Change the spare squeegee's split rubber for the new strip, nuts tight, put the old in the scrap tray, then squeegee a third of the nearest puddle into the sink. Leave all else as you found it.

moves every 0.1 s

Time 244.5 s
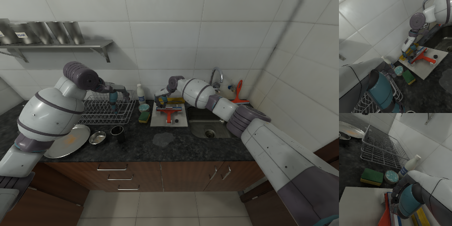C542 R486644429500600500415500552017t521538653i534576654m509577655e579587329 L433604378500600500475500403087t521495653i530389655m506388654e367610278 E500542

R500503500
R500503501
R500504500
R499504500
hold
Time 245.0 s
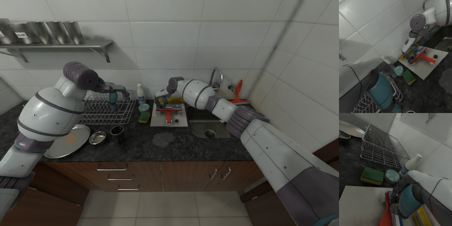C542 R486646429500600500415500552017t521538653i534575654m509576655e578587329 L433604378500600500475500403087t521495653i530389655m506388654e367610278 E500542

R500501500t502512497
hold
hold
hold
R501500499499510500500e508496499
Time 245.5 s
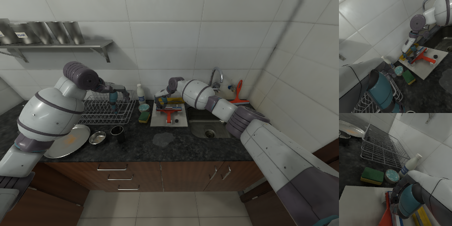C542 R486646429500600500415500552017t521538653i534575654m509576655e578588329 L433604378500600500475500403087t521495653i530389655m506388654e367610278 E500542

R501501498499520500500
R501500497500529500500e514504495
R500500498500533500500
R499500499500537500500
R499501500501539499500t501511497i499495499m500495498
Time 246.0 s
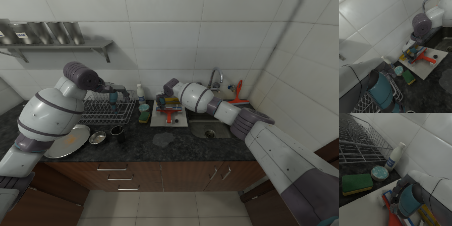C542 R486646429499600499455501589017t521538653i534576654m509576655e582589327 L433604378500600500475500403087t521495653i530389655m506388654e367610278 E500542

R499501499501541499500
R499501500500543499500
R499501501500543499500t501510497e468504505
R498501500500541499500m499495498
R498500500500532498500t501506499i499497499m500497499
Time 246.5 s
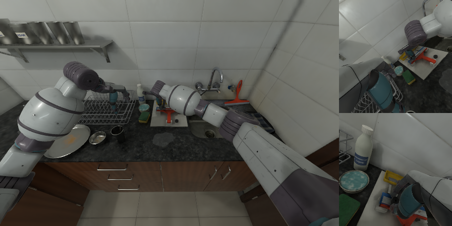C542 R486646429498600500525501597018t521538653i534576655m509577654e571592328 L433604378500600500475500403087t521495653i530389655m506388654e367610278 E500542

R499500499500516498500t500501500i500499500m500499500
R500501499500503498500t501500500i500501500m500501500
R501501499500497499500t501500500m500501500
R501501500500489500500i500502500m500501500
R501501500500470500500t500499500m500501500e529495498
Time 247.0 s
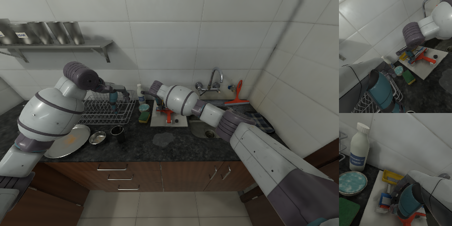C542 R485646429500600500522500597021t522536653i534578655m509578655e568592329 L433604378500600500475500403087t521495653i530389655m506388654e367610278 E500542

R501500500500455500500t500496500i500505500m500505500e541486499
R502499500500452501500t499494500i500506500m500506500
R502498500500457501500m500504500
R501500500500460502500t500499500
R500499502500463502500i499500500e509493500
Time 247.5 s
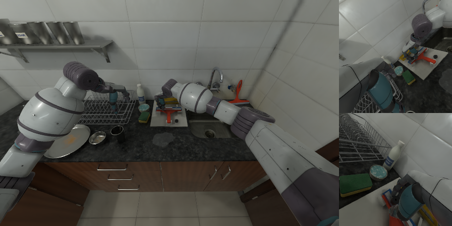C542 R486646428501600500448500585032t521531653i534584655m509583655e582588328 L433604378500600500475500403087t521495653i530389655m506388654e366610278 E500542

R501499502499464502500t500502500
R500498502499465501500
R500499501499468502500t500502500i500497500m500497500
R499499501500479502500t500505500i500494500m500494500
Rt500505500i500494500
